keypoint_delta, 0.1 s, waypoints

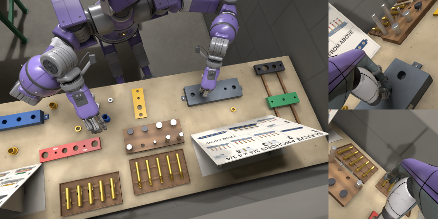R -207 671 201, 0 100 0, 41 0 -91, 96, tips 15 -12 123, 21 106 124, 4 106 125, -13 107 122. L 222 865 383, 2 100 -5, 19 5 98, 0, tips 16 -40 123, 23 -49 123, 5 -62 128, -10 -43 56. Base. Camera 920, 4 95 31, 100 -4 0

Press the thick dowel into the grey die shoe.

R500500500 L500499500500500502498499493t500501500i500499500m500499500r500500500 B500500500
